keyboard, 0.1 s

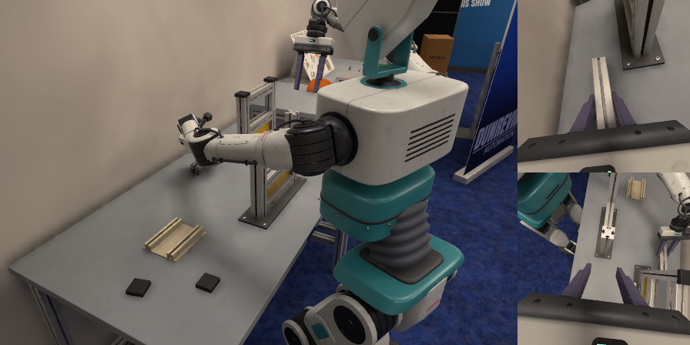R 161 360 1238, -17 93 -32, -88 0 47, 60. L -214 653 1278, 8 79 60, 90 19 -38, 38. Base. Camera 682, -1 49 87, 100 1 0

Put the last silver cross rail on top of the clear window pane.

L> x10
